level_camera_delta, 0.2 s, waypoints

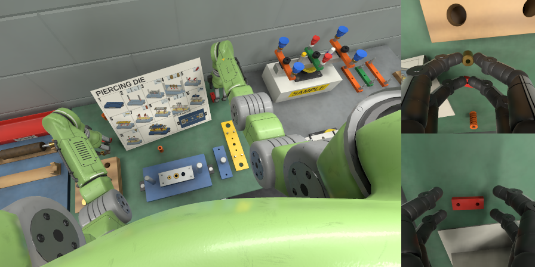R 83 784 549, 0 100 0, 25 0 -97, 66, tips 18 -41 147, 18 41 147, -18 40 146, -18 -41 147. L -417 764 250, -1 100 1, -99 0 -12, 12, tips 19 13 147, 18 -15 147, -18 -9 145, -18 8 145. Base. Head -13 67. Camera 826, 0 92 39, 100 0 0

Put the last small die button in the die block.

R500500500500500500501t500500500i500500500m500500500r500500500 L549480491499493500488t500496499i500506498m500500501r500500500 B500500500 E500500
